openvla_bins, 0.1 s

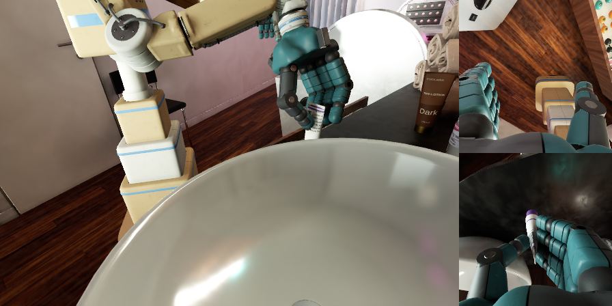R 185 -81 540, 27 95 13, 90 -30 33, 9, tips 0 -23 179, 43 12 183, 14 12 183, -14 12 183, -43 12 183. L 216 -581 1229, 11 86 51, 9 50 -86, 156, tips 0 97 180, 43 -93 183, 14 -93 183, -14 -93 183, -43 -93 183. Camera 1125, -11 -86 -50

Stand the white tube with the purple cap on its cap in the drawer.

126 114 120 128 120 123 0 128 128 128 128 128 128 128 128 128 128 128 128 128 128 128 128 128 128 128 128 128 255 128 128 128 128 128 128 128 128 128 128 128 128 128 128 128
